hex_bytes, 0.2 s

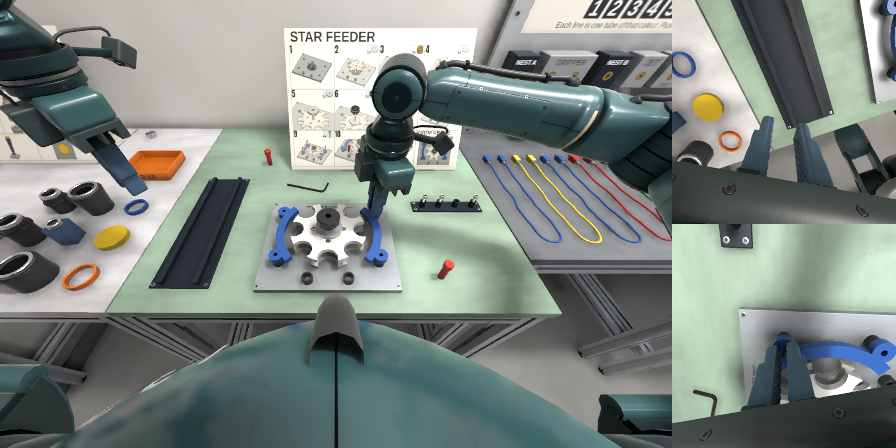R 75 319 326, -2 100 1, 26 1 -97, 8. L -290 211 265, 1 100 -1, 82 -1 -57, 22. Base. Head 0 49. Camera 372, 0 75 66, 100 0 0

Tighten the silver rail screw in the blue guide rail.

800800800803809894C9D800800800800800800CBA800800800800800
